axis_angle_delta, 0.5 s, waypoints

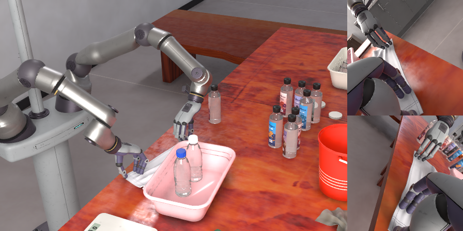R 558 -20 17, 7 -1 -100, 13 99 0, 33, tips 16 26 137, 25 75 138, 5 76 138, -14 76 134. L 568 279 17, 9 0 -100, 2 100 0, 31, tips 16 -27 137, 25 -74 138, 5 -75 138, -14 -76 134. Camera 1712 -996 1096, -60 63 -49, 75 66 -6

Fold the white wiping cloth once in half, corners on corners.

right position: 0.0 0.3 -0.7; rotation: -0.46 0.23 -0.86 0.8; gripper: 0.0; thumb: 0.4 3.6 -1.3; index: -0.2 -1.9 -0.6; middle: 0.0 -1.1 -0.4; ring: 0.0 -0.5 0.0
left position: 0.0 -0.3 -0.7; rotation: 0.74 -0.12 -0.66 0.7; gripper: 0.0; thumb: 0.3 -3.3 -1.1; index: -0.2 1.8 -0.5; middle: 0.0 1.1 -0.4; ring: 0.0 0.7 0.0
